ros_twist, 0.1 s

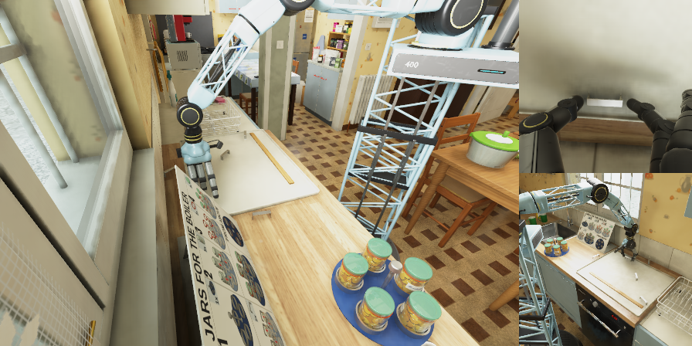R 549 -666 40, 0 0 -100, 66 75 0, 76, tips 0 -50 176, 30 124 157, 0 48 178, -30 125 157. Camera 1113 -154 589, -75 -34 -57, -43 90 2

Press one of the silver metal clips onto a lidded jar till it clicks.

twist: {linear: {x: -0.003, y: 0.001, z: -0.031}, angular: {x: 0.00, y: 0.00, z: 0.00}}
gripper: {position: 0.075}
thumb: {thumb_x: 0.000, thumb_y: 0.000, thumb_z: 0.000}
index: {index_x: 0.000, index_y: 0.000, index_z: 0.000}
middle: {middle_x: 0.000, middle_y: 0.000, middle_z: 0.000}
ring: {ring_x: 0.000, ring_y: 0.000, ring_z: 0.000}
